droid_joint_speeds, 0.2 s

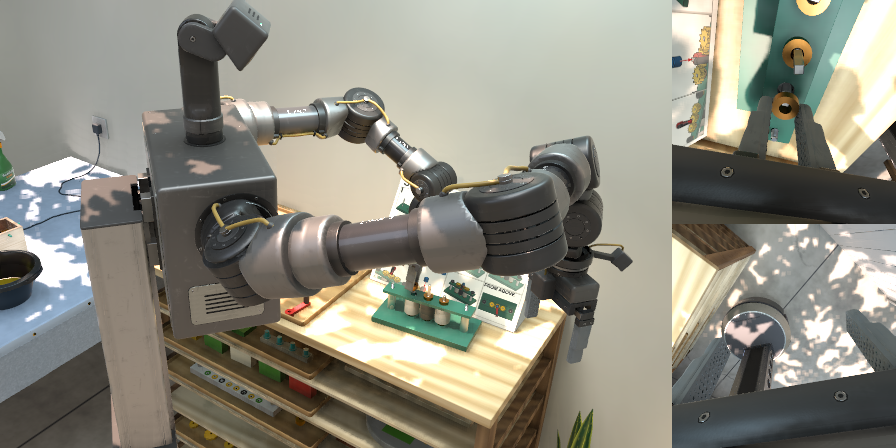R joints 120 42 -116 97 -83 21 142, 532 -353 373, 0 0 -100, 0 -100 0, 110. L joints 89 16 -120 78 -67 8 107, 549 206 112, -9 10 -99, -72 -70 0, 23. Torso joints 905. Base. Camera -66 -1075 1029, 27 84 -47, 95 -30 2

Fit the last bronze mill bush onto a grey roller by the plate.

[0.00, 0.00, 0.00, 0.00, 0.00, 0.00, 0.00, 0.00, -0.04, -0.01, -0.01, -0.04, 0.02, -0.01, -0.02, 0.88, 0.000, 0.000, 0.000, 0.00]
